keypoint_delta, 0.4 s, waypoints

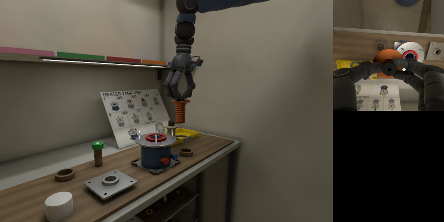R 58 85 787, -5 100 -4, -67 -6 -74, 21, tips 0 -23 158, 15 20 160, -15 20 160. Base. Camera 344, 0 17 99, 100 -1 0

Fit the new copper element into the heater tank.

R413507440491500488511502510t500513493i500488494m500488494 B500500500
